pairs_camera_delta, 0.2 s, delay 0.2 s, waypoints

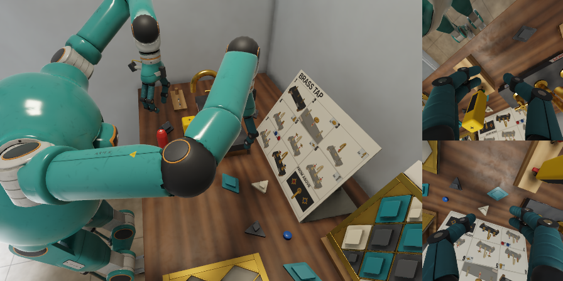R 73 -11 731, 2 76 65, -57 -53 63, 59, tips 0 -39 146, 12 37 146, -12 37 146. L -170 -120 867, 2 76 65, 44 -59 68, 38, tips 0 27 145, 12 -28 146, -12 -28 146. Base. Camera 692, -2 -76 -65

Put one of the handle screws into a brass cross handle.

R: position x=+1 y=-1 z=-1 rotation rx=+0.1 ry=-0.1 rz=+0.0 grip=-1 thumb thumb_x=+0 thumb_y=+0 thumb_z=+0 index index_x=+0 index_y=+0 index_z=+0 middle middle_x=+0 middle_y=+0 middle_z=+0 | L: position x=-10 y=-37 z=+74 rotation rx=-0.8 ry=-3.0 rz=-0.6 grip=-15 thumb thumb_x=+0 thumb_y=-4 thumb_z=+1 index index_x=+0 index_y=+6 index_z=+1 middle middle_x=+0 middle_y=+6 middle_z=+1 | base forward=+0 left=+0 turn_left=+0.0
